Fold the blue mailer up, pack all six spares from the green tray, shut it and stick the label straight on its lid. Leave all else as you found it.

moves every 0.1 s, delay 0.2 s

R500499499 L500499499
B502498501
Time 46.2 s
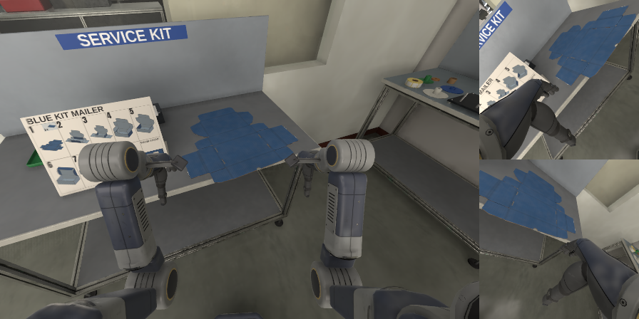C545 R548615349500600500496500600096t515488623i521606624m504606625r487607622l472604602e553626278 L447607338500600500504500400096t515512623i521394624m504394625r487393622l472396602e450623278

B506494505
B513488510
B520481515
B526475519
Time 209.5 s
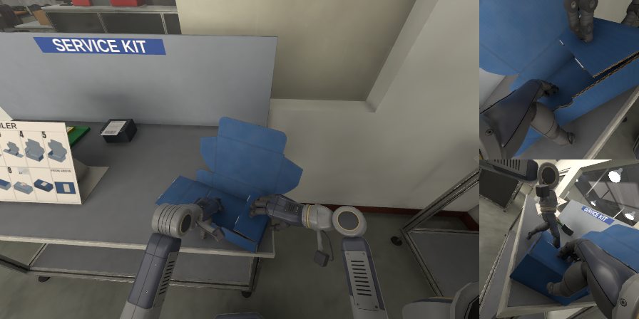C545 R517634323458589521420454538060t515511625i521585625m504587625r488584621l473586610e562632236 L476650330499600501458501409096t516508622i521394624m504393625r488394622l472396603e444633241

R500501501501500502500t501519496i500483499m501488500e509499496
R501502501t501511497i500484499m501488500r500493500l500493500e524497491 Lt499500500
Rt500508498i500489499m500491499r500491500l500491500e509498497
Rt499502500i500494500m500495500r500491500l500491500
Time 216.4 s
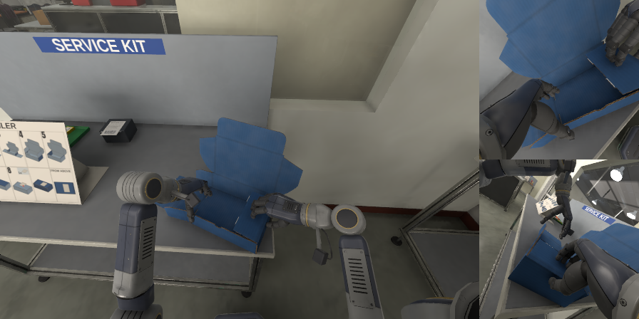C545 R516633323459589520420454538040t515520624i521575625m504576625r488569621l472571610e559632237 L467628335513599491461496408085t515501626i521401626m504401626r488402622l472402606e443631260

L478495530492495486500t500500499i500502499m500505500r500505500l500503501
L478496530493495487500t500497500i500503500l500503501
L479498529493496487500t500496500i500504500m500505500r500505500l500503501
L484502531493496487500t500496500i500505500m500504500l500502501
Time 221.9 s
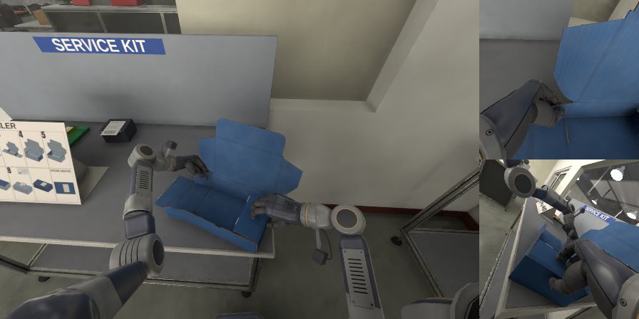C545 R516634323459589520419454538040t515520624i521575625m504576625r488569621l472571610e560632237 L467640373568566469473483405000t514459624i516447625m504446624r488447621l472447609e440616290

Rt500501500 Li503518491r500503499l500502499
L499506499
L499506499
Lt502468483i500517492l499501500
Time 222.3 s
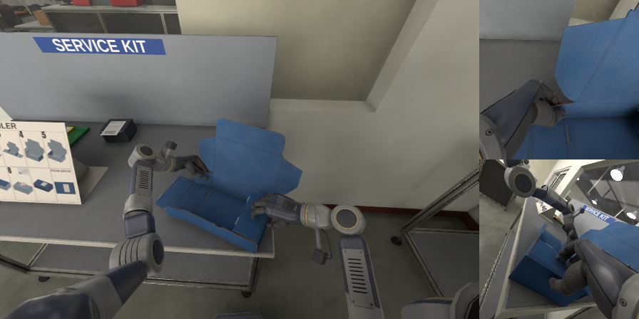C545 R516634323459589520419454538040t515520624i521575625m504576625r488569621l472571610e559632238 L467640374569566469473484405000t515459624i517447625m504447624r488447621l472447609e440615291

hold
hold
Rt501500500 L500506499500499500500
L499506498501499499500
L498506496502500499500l498502500
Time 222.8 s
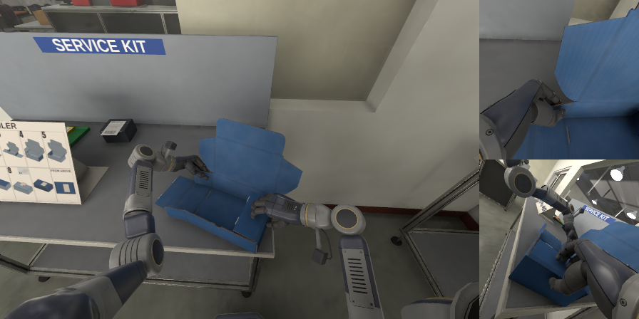C545 R516634323459589520419454538040t515520624i521575625m504576625r488569621l472571610e559632238 L466640373569566469473484405000t516459624i518447625m504447624r488447621l472447609e440616291

L498506495504500498500
Rt500501500 L497506494505499498500t501469484i501519491l499502500
L497507493505499498500
L497507493504500498500
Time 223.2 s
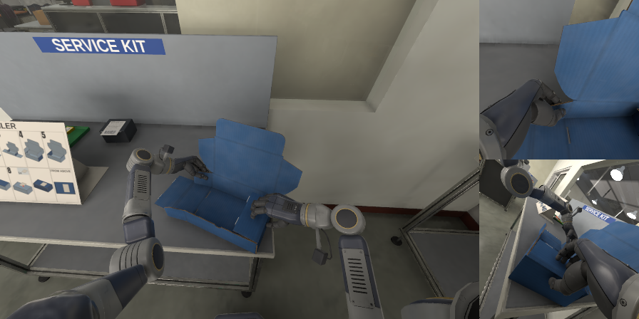C545 R516634323459589520419454538040t515520624i521575625m504576625r488569621l472571610e559632237 L466640373571565474473491404000t516458623i518446625m504447624r488447621l471449609e440617288

L498506493503501498500t499470484i498518491r500503499l501500500
L499507495502500499500
L499507496
Lt498471485i500520491m501507497l500501499
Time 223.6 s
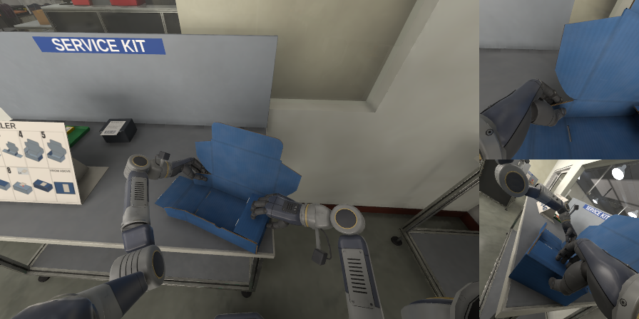C545 R516634323460589520419455538040t515520624i521574625m504576625r488569621l472571610e560632237 L465640371573565478473498404000t518457623i520445625m504446624r488447621l471449609e441620285

Rt499500500
hold
Lt497472485l501501500
hold
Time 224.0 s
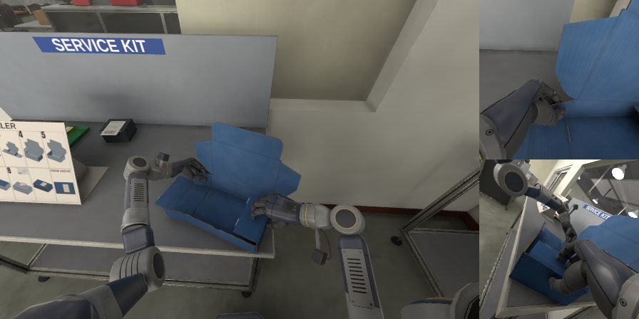C545 R516634323460589520419455538040t515520624i521574625m504576625r488569621l472571610e559632237 L465640371574565479474499404000t518457623i521445625m504446624r487448621l472449609e441620284

hold
R499501500500500499500
R499502500499500498500
R498503500498500496500r500501500l501501500
R497504500497500494500t500499500i500501500r500503500l500503500 Lt496472485l501500500
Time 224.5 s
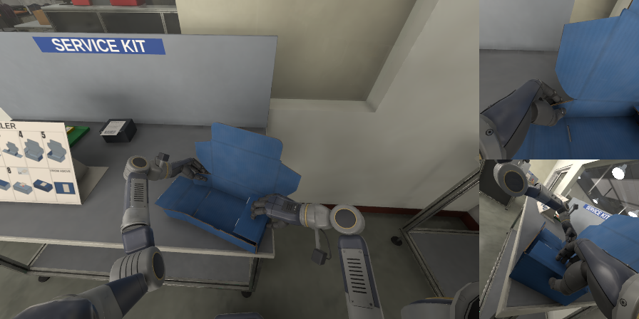C545 R516634323460590520419456538040t515520624i521574625m504576625r488569621l472571610e559632237 L465641371574565479474499404000t518457623i522445626m504446624r487448621l472449609e441620284

R496505500496499492500t500498500m500500501r500506500l500506500
R496506500496499492500i500502500m500501501r500506500l500506500
R497506499495500492500t500501500i500499500m500499500r500503500l500502500
R499506498495500491500t501505500m500499500r500496500l500496500 L500508497t495472485r501504498l501502499
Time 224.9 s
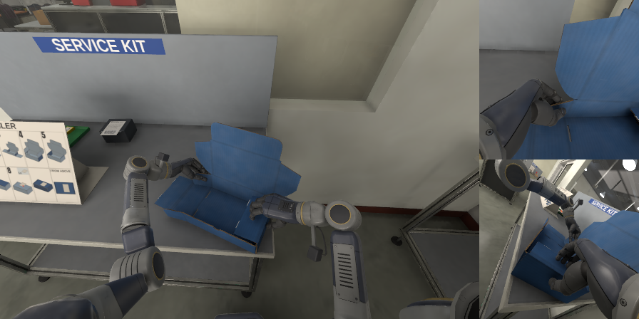C545 R515636323468593516415464539041t515519624i521575625m504575625r488572621l472574610e547633242 L465640371574565479474499404000t517457623i522445625m504446624r487447621l472449609e441620284

R499505499496500491500t501509499i500496500m500498500 L500507497
R499506500496500491500
R500505500496500492500i500496500m501497500r500498500l500498500
R500504500497500494500t500505499r500498500
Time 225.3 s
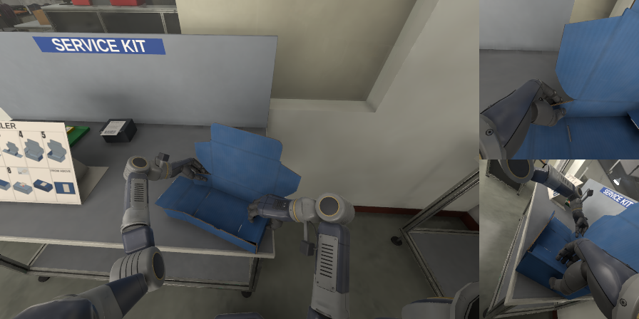C545 R515638323480597510412477541038t515522624i521574625m504576625r488571621l472573610e536632247 L465641371574564479474499404000t517458623i522446625m504446624r488448621l473449609e441620284

R499504500i500496499m500497499r500499500l500498500
Rt500505500r500499500 Lt494472485r500503499
R500502499500500499500i500498500
Rm500499500
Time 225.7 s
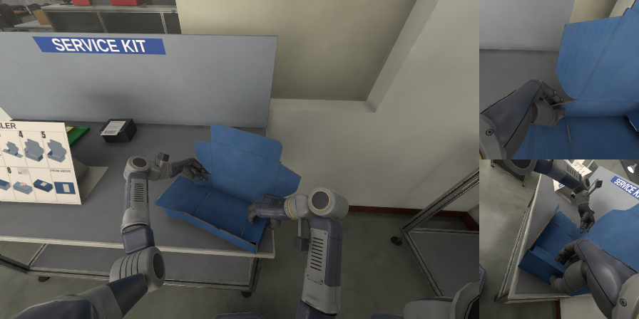C545 R516640323488599506410487542033t515524624i521571625m504573625r488569621l472571610e533631249 L465641371574564479474499404000t517458623i522446625m504446624r488448621l473449609e441620284

Rt501505499i500497500r500499500l501499500
Rt501505499m500498500l501498500
Rt501507499i500496499m500497500
R499502500499500499500i500495499r500498500
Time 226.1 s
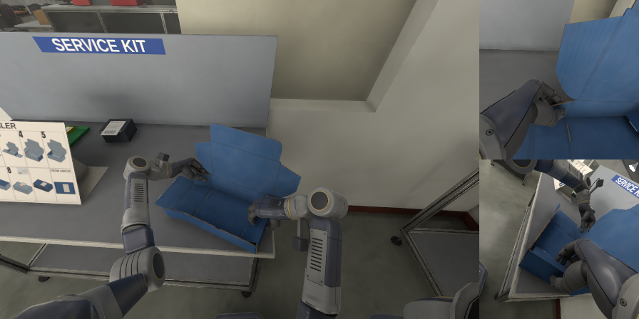C545 R516640323489599506410488542031t515525624i521571625m504572625r488569621l472570610e533631249 L465641371574564479474499404000t517458623i522446625m504446624r487447621l473449609e441620284

R500503500498500497500t501509498i500495499 Lt493472485r501504498
R500503500498500496500t501510497i500494499m500497499l500499499
R501504499498500496500t501511497i500494499r500498500
R501504498498500497500i500493499m500497500
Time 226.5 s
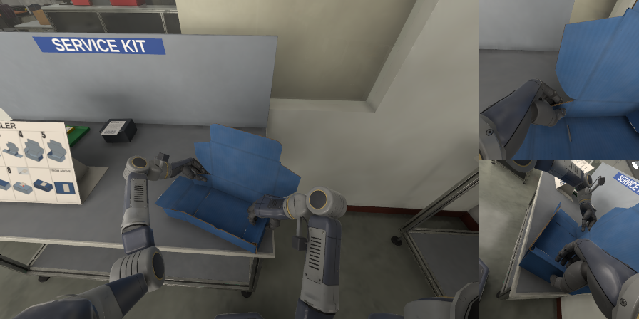C545 R516640323491600504410490542028t515527624i521570625m504571625r488568622l473569610e532631250 L465641371574564479474499404000t517458624i522446625m504446624r487447621l472449609e441620284

R501504498498499497500t501510498m500497500r500497499
R501503499t502510498i500493498m500497499r500497499l500499500
R502503499499500498500t502510498i500492498m500496499r500497499
R502503498499500498500t501510497i500492498m500496499l500498500
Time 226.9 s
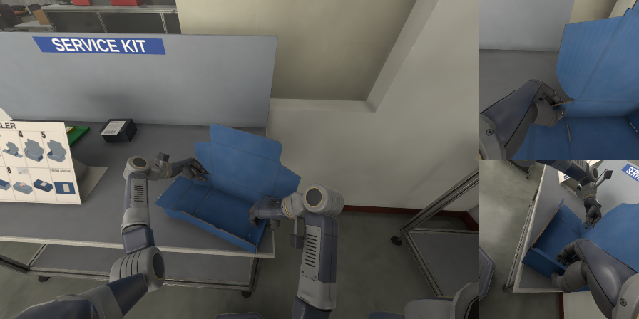C545 R517641322497600501409497542021t515532622i521567625m504568625r488566621l473568609e531631251 L465641371574564479474499404000t517458624i522446625m504446624r488448621l472449609e441620284

R501503498t501510497i499491498m500496499 Lt492472485
R501504498t501511497i499490498m500495499r500497499
Rt502512497i500489498l500499500
Rt502514496i500489497
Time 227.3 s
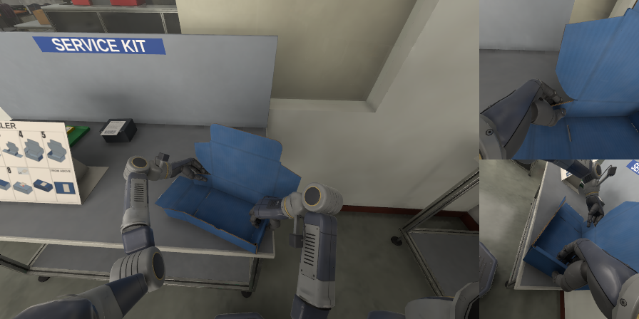C545 R518642322499600500409499542017t515534622i521566624m504566624r488565621l473566609e531631251 L465641371574564479473499404000t517458624i522446625m504446624r488448621l472449609e441620284

Rt502515495i500488496m501494498l500499500
R501504499499500499500t502516494i499487496
R501504499t503518494i500486496m501493498l500498500
Rt503519493r501497499
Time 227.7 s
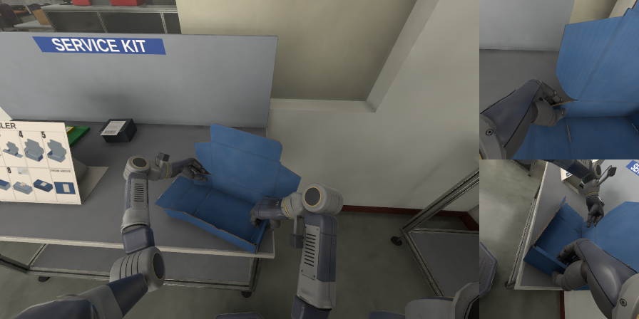C545 R518642322499600500409499542016t515535623i521565624m504566624r487565621l473565609e531631251 L465641371574564479474499404000t517458624i522446625m504446624r488448621l472449609e441620284

hold
Rt503521492i499485495m500493498
hold
R501504498500500501500t503523491i499484495m500492498
R502503499501500502500
R502503499502500504500t503526489i499482494m500491497r500496499
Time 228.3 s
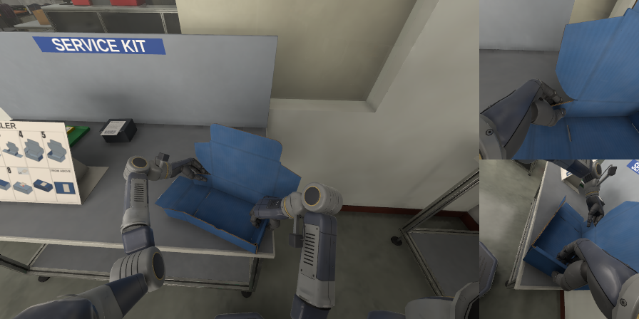C545 R518642322499600500409499542015t515535623i521565625m504565624r488564620l473563609e531631252 L465641371574564479474499404000t517458624i522446625m504446624r488448621l472449609e441620284

R502503499503500507500
R502502499503500508500t504527488i499480493m500490496l500499500
R502501499503500508500t504528487m501489496
R501500500503500506500t504529487i500479492r500495499
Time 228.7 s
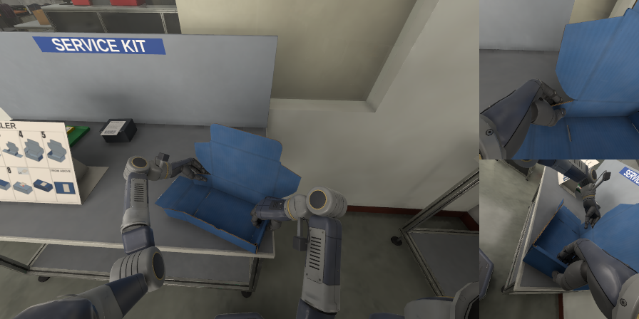C545 R518642322493600503410492542014t515536623i520564625m504565625r488564621l473563609e534632249 L465640371574564479474499404000t517458624i522446625m504446624r488448621l472449609e441620284

R501500500503500505500e510502493
Rt504530486i499478491m500488495r500494498l500498500
hold
R499499500
